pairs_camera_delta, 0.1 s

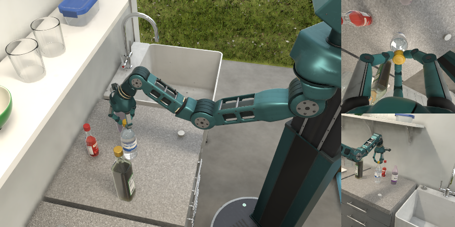R -181 35 1253, -1 70 71, 100 5 -4, 24, tips 0 -19 150, 19 11 151, -17 10 150. Camera 1120, -1 -71 -71

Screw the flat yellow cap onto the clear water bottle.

position x=-1 y=+1 z=+2 rotation rx=-0.4 ry=+1.1 rz=-0.4 grip=-13 thumb thumb_x=+0 thumb_y=-1 thumb_z=+0 index index_x=+0 index_y=+0 index_z=+1 middle middle_x=+0 middle_y=+0 middle_z=+1
